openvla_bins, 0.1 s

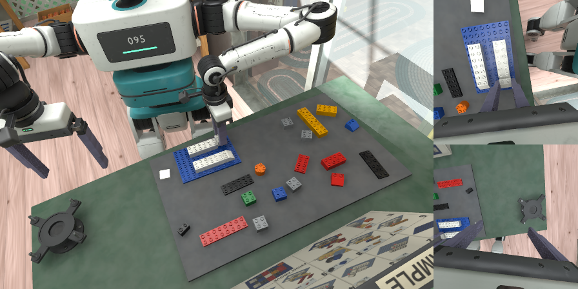R -327 50 627, 11 63 77, -99 16 0, 128. L 13 -24 891, 10 63 77, -35 -71 62, 31. Base. Camera 718, -10 -63 -77

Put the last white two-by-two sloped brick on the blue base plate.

128 128 128 128 128 128 255 128 128 129 128 128 128 41 128 128 128
